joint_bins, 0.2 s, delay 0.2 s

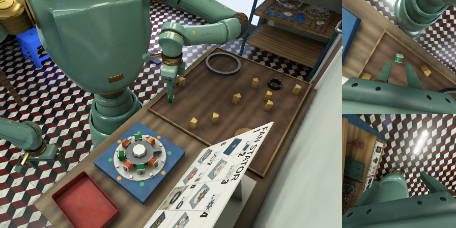R joints 65 68 -123 115 -156 51 -90, 247 -349 664, 0 0 -100, -50 -87 0, 110. L joints 67 46 -75 141 115 -127 2, 305 163 906, 0 1 -100, -73 68 0, 38. Torso joints 306. Base. Camera 863 -155 1491, -57 33 -75, 48 88 1

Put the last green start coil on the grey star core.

128 128 128 128 128 128 128 255 125 128 128 127 123 129 126 88 128 128 128 128
